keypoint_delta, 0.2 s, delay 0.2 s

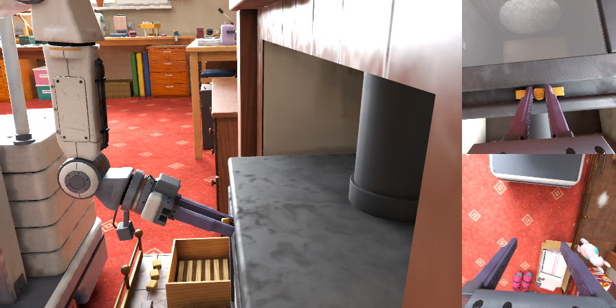R -688 204 363, 0 100 0, 100 0 4, 80. L -14 321 563, 91 42 4, -5 0 100, 21. Camera 896, -1 33 95, 100 2 0

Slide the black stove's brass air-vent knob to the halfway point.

R500500500 L500500486502500479500500521
